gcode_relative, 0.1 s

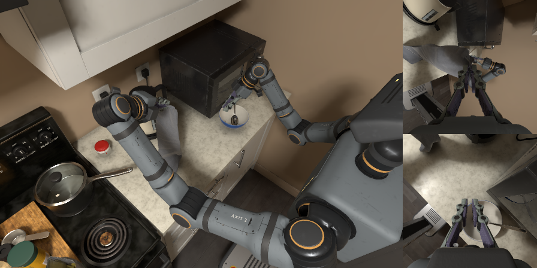R 564 -211 1081, 33 34 -88, 71 -70 0, 10. L 606 115 1298, 17 -80 -58, 0 -58 81, 3. Camera 181 463 1816, 38 -50 -78, -76 -65 4

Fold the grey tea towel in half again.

T2 G91 G1 X-1.0 Y4.4 Z10.8 A-0.8 B-0.2 C0.2 S5.9
